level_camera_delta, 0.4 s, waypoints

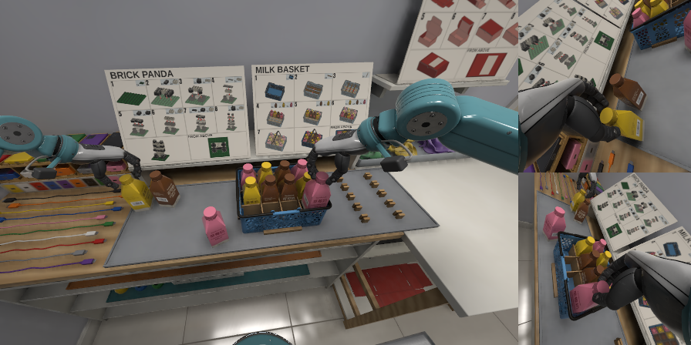R 158 308 304, 1 100 -1, -76 2 65, 22, tips 15 29 124, 22 65 125, 4 67 125. L -399 371 360, 0 100 0, -59 0 -81, 47, tips 15 -16 124, 21 -78 125, 4 -78 125. Camera 513, 0 69 72, 100 0 0

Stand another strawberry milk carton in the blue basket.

R500503500500500500485t504529489i498480493m500490496 L500500500t500500500i500500500m500500500
